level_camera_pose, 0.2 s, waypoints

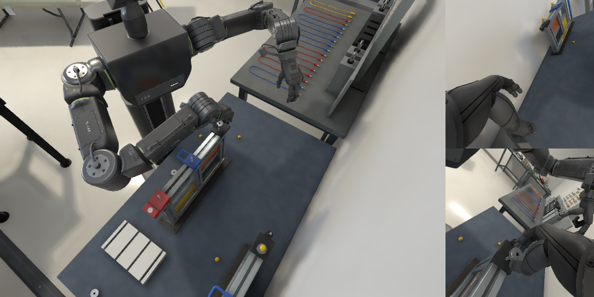R 5 669 501, 2 100 -1, 56 0 83, 22, tips 12 22 104, 20 57 105, 5 57 105, -9 35 48, -18 35 44. L 239 623 607, 0 100 0, -43 0 90, 62, tips 13 -2 104, 20 -76 105, 5 -77 105, -8 -33 56, -18 -33 50. Base. Camera 965, 2 86 51, 100 -2 0
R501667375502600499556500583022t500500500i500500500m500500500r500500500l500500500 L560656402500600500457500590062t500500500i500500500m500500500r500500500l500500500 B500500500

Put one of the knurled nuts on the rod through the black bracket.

R501668375502600499556500583007t501510498i499495499m500496498
